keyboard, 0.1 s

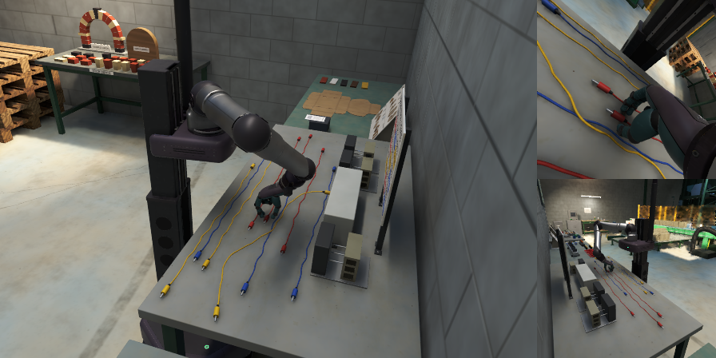R 38 837 1166, 0 100 -1, -96 0 29, 25, tips 15 27 124, 23 66 125, 6 67 125, -10 40 66, -21 39 60. Base. Camera 855, 3 51 86, 100 -5 0

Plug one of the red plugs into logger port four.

-
